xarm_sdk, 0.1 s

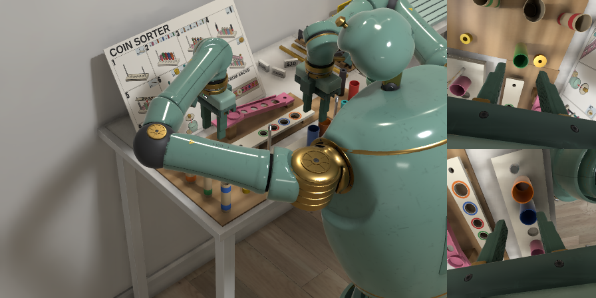R 381 -44 123, 0 0 -100, -100 0 0, 42. L 490 189 124, 0 0 -100, 100 0 0, 44. Base. Camera -605 1068 1241, 59 -49 -64, -64 -77 0
right.set_servo_cartesian([380.6, -44.2, 122.7, -179.9, -0.1, -89.8])
right.set_gripper_position(325)
left.set_servo_cartesian([490.0, 189.5, 124.2, -180.0, 0.1, 90.0])
left.set_gripper_position(342)
base.move(0.0, 0.0, 0.0)

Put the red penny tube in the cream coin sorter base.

right.set_servo_cartesian([405.1, -67.1, 129.5, -179.9, -0.1, -89.9])
left.set_servo_cartesian([489.9, 189.3, 124.2, -180.0, 0.1, 90.0])
base.move(0.0, 0.1, 0.0)
